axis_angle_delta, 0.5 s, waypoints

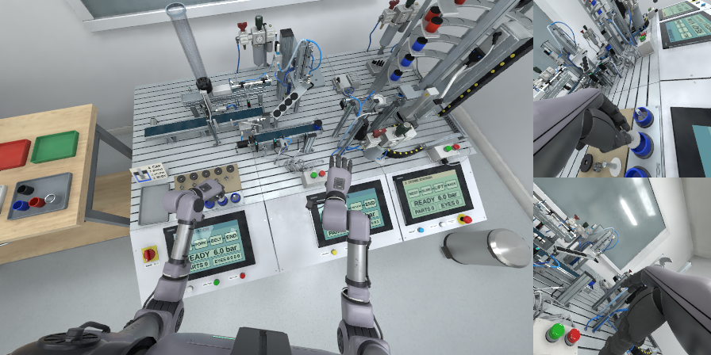R 523 -217 210, 56 -21 -80, 82 -2 57, 96, tips 15 -12 123, 26 105 124, 5 106 125, -16 106 122, -40 102 103. L 410 239 90, 2 -1 -100, -81 59 -2, 2, tips 15 -39 125, 21 -56 126, 5 -56 125, -12 -41 60, -28 -39 54. Base. Camera 216 6 886, 36 4 -93, 11 -99 0

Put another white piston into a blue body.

left position: -0.3 0.0 -2.0; gripper: 0.0; thumb: 0.1 -0.8 -0.2; index: 0.0 0.4 -0.1; middle: 0.0 0.3 -0.1; ring: 0.0 0.0 0.0; little: 0.0 0.0 0.0
base: 0.0 0.0 0.0
